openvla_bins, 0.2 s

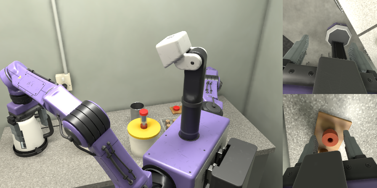R 440 52 1757, 1 87 50, 63 38 -67, 60. L -383 124 913, 2 86 50, 55 -43 72, 94. Base. Camera 977, -2 -86 -50

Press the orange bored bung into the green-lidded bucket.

128 128 128 128 128 128 55 128 128 128 128 128 128 255 128 128 128
